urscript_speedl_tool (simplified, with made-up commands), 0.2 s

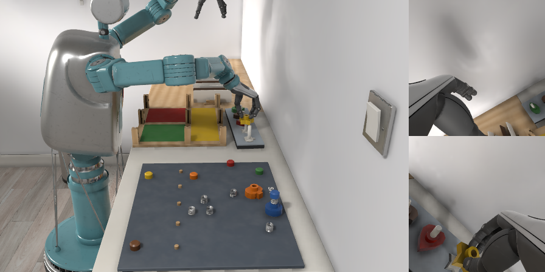R 161 564 1459, 2 100 2, 100 -3 6, 17, tips 15 28 124, 21 60 125, 4 60 125. L 24 238 1756, 0 100 0, -97 0 -25, 96, tips 15 12 123, 21 -106 124, 4 -106 125. Base. Camera 652, 0 41 91, 100 0 0

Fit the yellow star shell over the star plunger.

right: speedl(in_tool([-0.002, -0.001, 0.015, 0.00, 0.00, 0.00]), a=5)
right: rq_move(249)
right: set_thumb([0.000, 0.000, 0.000])
right: set_index([0.000, 0.000, 0.000])
right: set_middle([0.000, 0.000, 0.000])
left: speedl(in_tool([0.000, 0.000, 0.000, 0.00, 0.00, 0.00]), a=5)
left: rq_move(0)
left: set_thumb([0.000, 0.000, 0.000])
left: set_index([0.000, 0.000, 0.000])
left: set_middle([0.000, 0.000, 0.000])
set_base([0.000, 0.000, 0.00])
